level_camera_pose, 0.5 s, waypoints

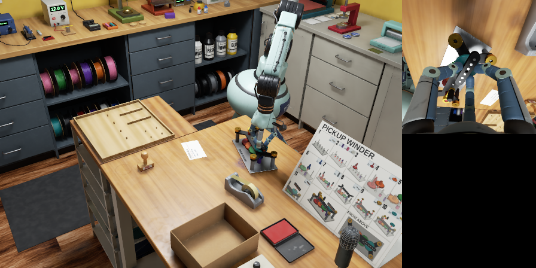R 242 915 1287, -3 100 -2, -97 -4 -22, 22, tips 0 -22 147, 14 11 145, -14 11 144. Base. Camera 1824, 0 56 83, 100 -1 0
R560729572497600498403496478022t500500500i500500500m500500500 B500500500

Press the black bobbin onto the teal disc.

R560726572497600498403496478026t500499500i502501500m498501500
